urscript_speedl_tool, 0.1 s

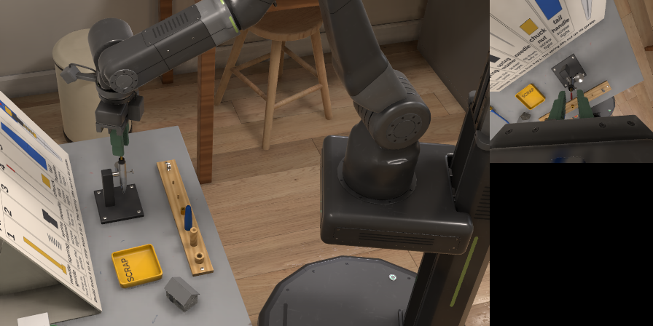R -183 1030 1132, 0 100 0, 18 0 98, 20. Camera 1991, 3 69 73, 100 -5 0

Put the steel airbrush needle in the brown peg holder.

speedl(in_tool([-0.002, 0.006, 0.005, 0.00, 0.00, 0.00]), a=5)
rq_move(208)
